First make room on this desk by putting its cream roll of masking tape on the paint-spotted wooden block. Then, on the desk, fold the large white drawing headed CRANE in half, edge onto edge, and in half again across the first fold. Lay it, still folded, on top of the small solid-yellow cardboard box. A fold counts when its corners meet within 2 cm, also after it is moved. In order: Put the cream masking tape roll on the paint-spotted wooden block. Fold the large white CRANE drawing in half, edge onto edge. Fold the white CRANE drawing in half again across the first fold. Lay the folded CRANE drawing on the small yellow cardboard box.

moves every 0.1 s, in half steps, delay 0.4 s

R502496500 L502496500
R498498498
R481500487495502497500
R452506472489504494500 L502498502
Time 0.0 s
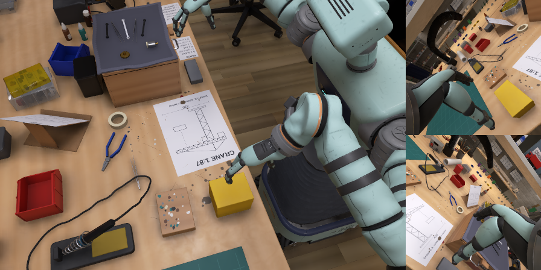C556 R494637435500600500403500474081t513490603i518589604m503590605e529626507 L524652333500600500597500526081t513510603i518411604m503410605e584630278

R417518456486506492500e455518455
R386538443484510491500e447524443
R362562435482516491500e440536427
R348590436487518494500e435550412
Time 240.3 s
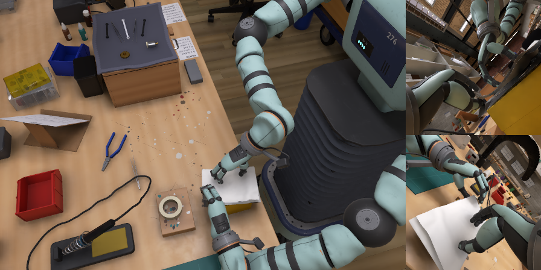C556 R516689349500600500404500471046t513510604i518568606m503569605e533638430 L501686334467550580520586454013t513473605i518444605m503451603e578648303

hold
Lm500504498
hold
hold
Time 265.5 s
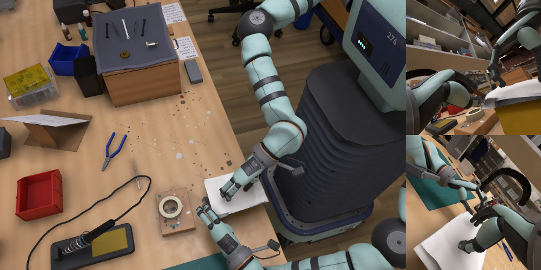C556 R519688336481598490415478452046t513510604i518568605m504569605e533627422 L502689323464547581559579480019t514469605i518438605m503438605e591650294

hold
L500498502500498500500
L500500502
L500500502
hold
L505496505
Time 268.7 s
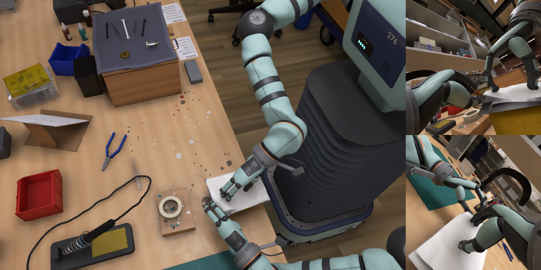C556 R520688336481598490415478452046t513510604i518568605m504569605e534627422 L506688324464547580559579481019t514469605i518438605m503438605e596649290

L507494505
L507496505
Rt499500500 L507496503
hold
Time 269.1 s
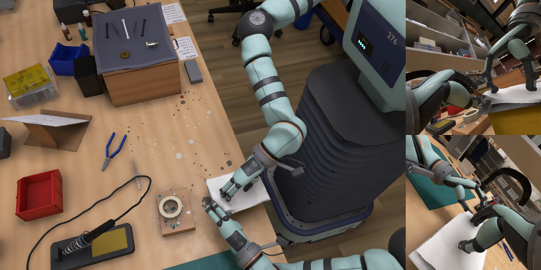C556 R519688336481598490415478452046t513510604i518568605m504569605e533627422 L507688325464547580559579481019t514469605i518438605m503438605e597649289

hold
L503496504
hold
hold
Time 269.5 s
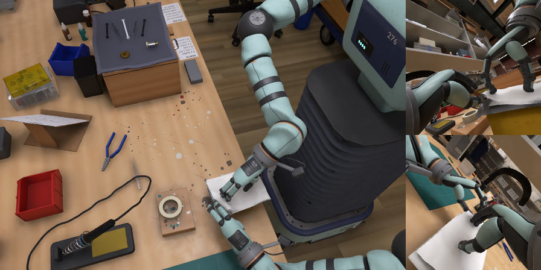C556 R519688336481598490415478452046t512510604i518568605m504569605e533627422 L508687325464547580559579481018t514469605i518438605m503438605e598649289

L498496502
L496496501498502502500
L494496499
L494498501500500500500
L492498501
Rt501500500 L492498499
L492498499
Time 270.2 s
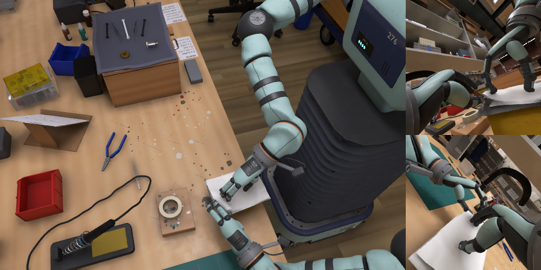C556 R519688336481598490415478452046t512510604i518568605m504569605e533627422 L507687325464547581558579480018t514469605i518438605m503438605e596649290

L492498499
L492496499
L492496499
L492494499
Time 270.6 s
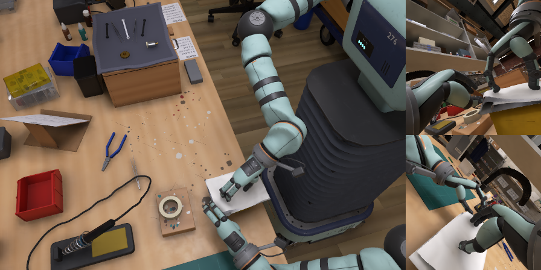C556 R519688336481598490415478452046t512510604i518568605m504569605e533627422 L505688324464547581558579480018t514469605i518438605m503438605e594650291

L492494499
L490492500
L489488498
L488488500
